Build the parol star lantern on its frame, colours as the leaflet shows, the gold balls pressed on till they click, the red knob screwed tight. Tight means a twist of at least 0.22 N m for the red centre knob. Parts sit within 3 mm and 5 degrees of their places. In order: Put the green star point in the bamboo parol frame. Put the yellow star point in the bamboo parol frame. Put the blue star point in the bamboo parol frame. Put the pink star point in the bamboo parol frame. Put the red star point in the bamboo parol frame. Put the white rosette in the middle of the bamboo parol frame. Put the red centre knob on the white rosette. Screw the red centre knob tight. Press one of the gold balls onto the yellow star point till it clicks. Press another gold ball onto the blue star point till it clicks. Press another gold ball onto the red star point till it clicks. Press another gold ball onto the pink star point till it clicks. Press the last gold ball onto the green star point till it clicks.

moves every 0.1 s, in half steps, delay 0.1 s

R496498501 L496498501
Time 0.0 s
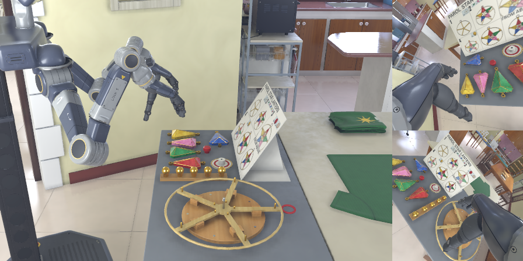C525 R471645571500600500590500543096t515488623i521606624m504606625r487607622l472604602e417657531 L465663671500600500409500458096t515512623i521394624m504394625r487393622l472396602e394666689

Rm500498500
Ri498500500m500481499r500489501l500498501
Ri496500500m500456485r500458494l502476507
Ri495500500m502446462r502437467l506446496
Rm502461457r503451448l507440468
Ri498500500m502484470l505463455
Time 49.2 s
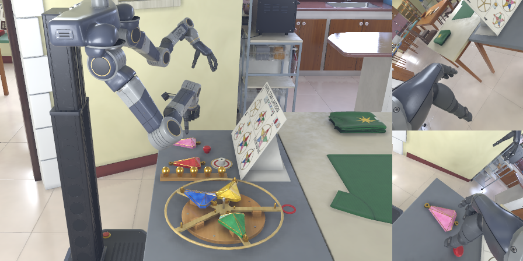C525 R489699667499600499499501600059t515496624i515598625m506543575r490540566l479539559e474659567 L510670790499600499410500543096t515512623i521394624m504394625r487393622l472396602e454642741

R499526520
R501512504
hold
hold
hold
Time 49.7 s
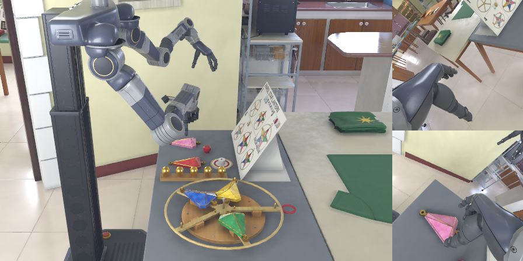C525 R489704674499600500498500600059t515496624i515598625m506543575r490540566l479539559e474659572 L510670789499600499410500543096t515512623i521394624m504394625r487393622l472396602e454642741

hold
hold
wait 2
R501520497
R503544497
R500556496
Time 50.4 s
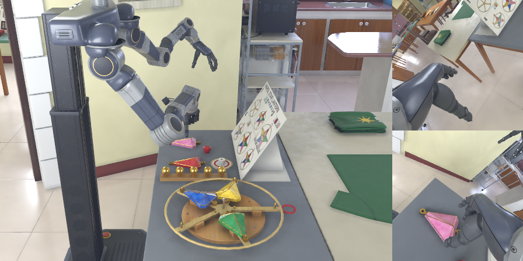C525 R490707673500600500498500600059t515496624i515598625m506543575r490540566l479539559e474660572 L510670790499600499410500543096t515512623i521394624m504394625r487393622l472396602e454642741

R499556496
R499544496
R499528496
R499516498
R497510499t500504500i500494500
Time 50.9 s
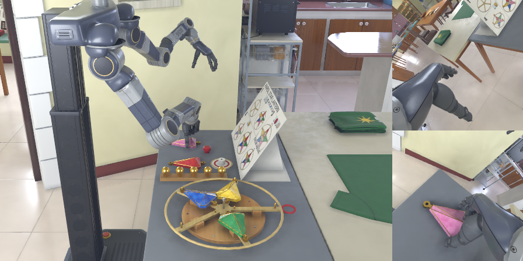C525 R490719673499600500498500600059t515496624i515598625m506543575r490540566l479539559e470663573 L510670790499600499410500543096t515512623i521394624m504394625r487393622l472396602e454642741

R497506499t500505500
R499502496
R499500496t500503500i500496500m500500499
Ri500499500
Rt500503500i500497500
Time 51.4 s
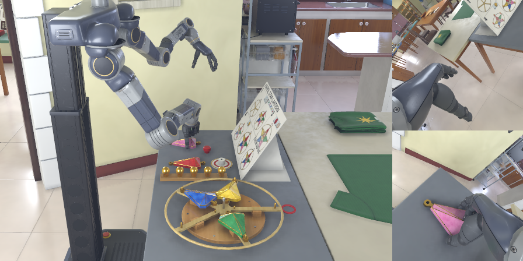C525 R490721673500600500498500600050t515502625i515590625m506543574r490540566l479539559e469663573 L510670790499600499410500543096t515512623i521394624m504394625r487393622l472396602e454642741

Rt500503500i500495500r500500499
Rt500508500i500490500m500500498r500500497l500501498
Rt500502500i499500500m500500501r499500500l500500501
Ri500498500m500500501r500500501l500500501
Rt500505500i501493500m500500499r500500501l501500500
Rt500509500i501488500m500500497r500500497l501500497
Rt500510500m500500497
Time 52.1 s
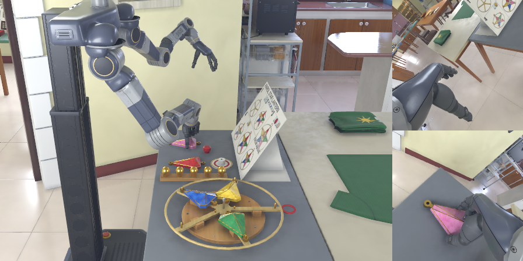C525 R490721673500600500498500600046t515504624i515587625m506543574r490540566l479539559e469663573 L510670790499600499410500543096t515512623i521394624m504394625r487393622l472396602e454642741

Rt500511500i500489500m500500497r500500497l501500497
Rm500500497r500500497l501500498
Rm500500497l500500498
Rm500500497r500500497l500500498
R497496499
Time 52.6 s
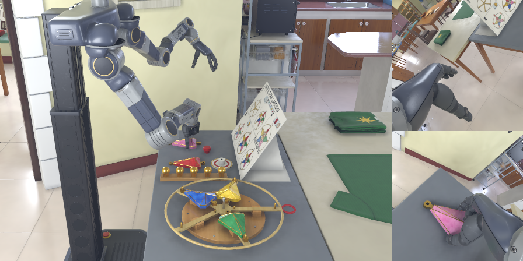C525 R490721673500600500498500600045t515505624i515585625m506544568r490540561l479539555e469663573 L510670790499600499410500543096t515512623i521394624m504394625r487393622l472396602e454642741

R499480498m500500497r500501497l500501498e512492498
R499458496
R499434496
R497420499m500501498r500501499l500501499
R497434499
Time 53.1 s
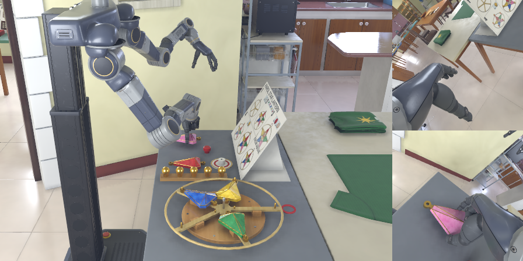C525 R490712673500600500498500600045t515505624i515585625m506544565r490541558l479540552e472661572 L510670790499600499410500543096t515512623i521394624m504394625r487393622l472396602e454642741

R497456499
R497478499r499501499l500501499
hold
hold
hold
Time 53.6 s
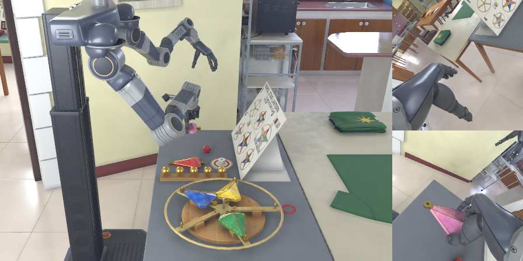C525 R490702673500600500498500600045t515505624i515585625m506545563r490542556l478542551e474659572 L510670790499600499410500543096t515512623i521394624m504394625r487393622l472396602e454642741

R499484481500498500500
R501470457500496500500e501494468
R505466428500492500500e492496445
R508468403500488500500e478500431
R509478388500486500500e467502425
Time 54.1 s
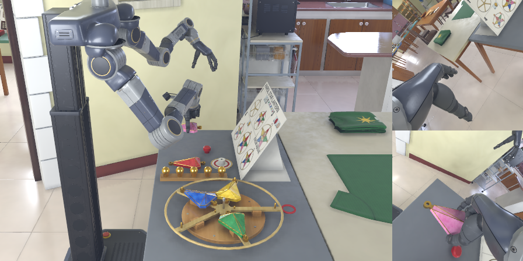C525 R491696662500600500494500600045t515505624i515585625m506545563r490542556l478542551e473659565 L510670790499600499410500543096t515512623i521394624m504394625r487393622l472396602e454642741

R511488382500486500500e461500425
R510494381498484501500
R510498379498484501500
R511502378498484501500
R512504380498484501500
